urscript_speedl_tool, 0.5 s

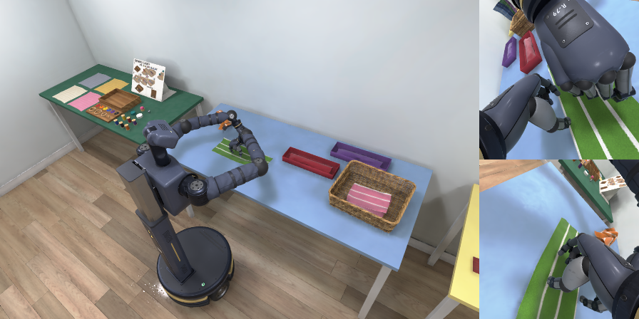R -153 1284 1418, 5 100 5, -80 1 60, 33, tips 15 14 124, 15 80 125, 7 44 75, -10 40 66, -22 39 59. L -92 1284 1497, -1 100 0, -80 -1 60, 33, tips 15 -13 125, 15 -80 125, 6 -43 74, -10 -40 66, -21 -39 60. Base. Camera 1336, -7 69 72, 99 10 0

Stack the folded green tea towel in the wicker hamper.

speedl(in_tool([0.003, 0.001, 0.046, 0.00, -0.02, 0.00]), a=5) # right
rq_move(166) # right
set_thumb([0.000, 0.000, 0.000]) # right
set_index([0.000, 0.000, 0.000]) # right
set_middle([0.000, 0.000, 0.000]) # right
set_ring([0.000, 0.000, 0.000]) # right
set_little([0.000, 0.000, 0.000]) # right
speedl(in_tool([0.000, 0.002, 0.046, 0.00, 0.00, 0.00]), a=5) # left
rq_move(167) # left
set_thumb([0.000, 0.000, 0.000]) # left
set_index([0.000, 0.000, 0.000]) # left
set_middle([0.000, 0.000, 0.000]) # left
set_ring([0.000, 0.000, 0.000]) # left
set_little([0.000, 0.000, 0.000]) # left
set_base([0.000, 0.000, 0.000])
